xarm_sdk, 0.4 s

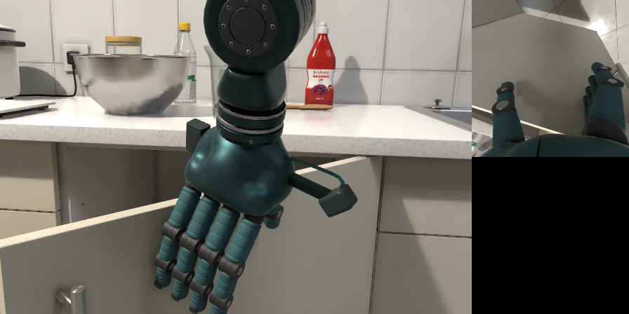R 411 -148 826, 11 -33 -94, 49 84 -24, 126, tips 0 -76 145, 35 74 147, 12 74 147, -12 74 147, -35 74 147. Camera 360 286 1021, 12 -97 -21, -99 -12 2
arm.set_servo_cartesian([411.1, -147.6, 826.1, -165.9, 14.4, 153.5])
arm.set_gripper_position(850)
arm.move_thumb(0.0, -75.7, 144.6)
arm.move_index(34.5, 73.7, 146.7)
arm.move_middle(11.5, 73.7, 146.7)
arm.move_ring(-11.5, 73.7, 146.7)
arm.move_little(-34.5, 73.7, 146.7)

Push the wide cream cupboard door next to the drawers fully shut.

arm.set_servo_cartesian([454.9, -176.8, 821.0, -163.1, 21.4, 145.7])
arm.move_index(34.5, 73.6, 146.8)
arm.move_middle(11.5, 73.6, 146.8)
arm.move_ring(-11.5, 73.6, 146.8)
arm.move_little(-34.5, 73.6, 146.8)
